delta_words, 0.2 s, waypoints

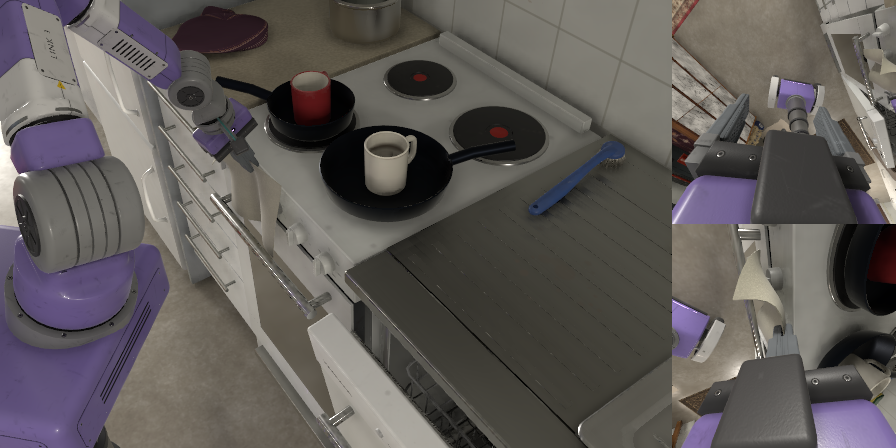R -178 787 990, 29 93 24, 69 -38 62, 2. L -572 536 1036, 0 100 0, 98 0 -19, 94. Camera 1723, -2 69 72, 100 2 0

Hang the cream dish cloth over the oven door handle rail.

R down 5 cw 1 open 1 L down 5
